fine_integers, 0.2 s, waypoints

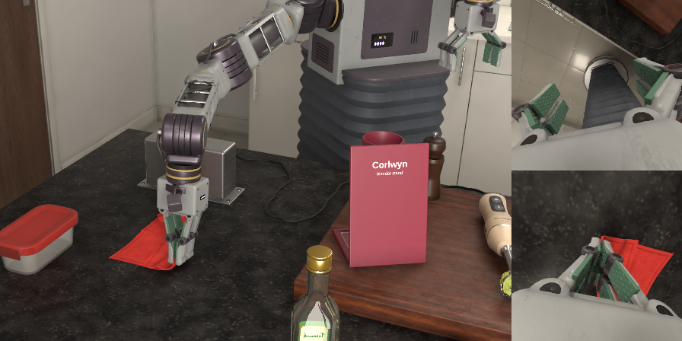R 608 -767 31, 9 -8 -99, -73 -69 -1, 2. L 430 -6 270, 0 0 -100, 0 -100 0, 112. Camera 1790 -1123 761, -84 36 -41, 39 92 2
60795,-76662,3113,28466,-12248,1773,225,42985,-649,27015,-31394,-10,26,11200

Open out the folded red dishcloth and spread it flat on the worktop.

60799,-76593,3083,28474,-12232,1765,0,43002,-641,27005,-31406,-11,14,11200
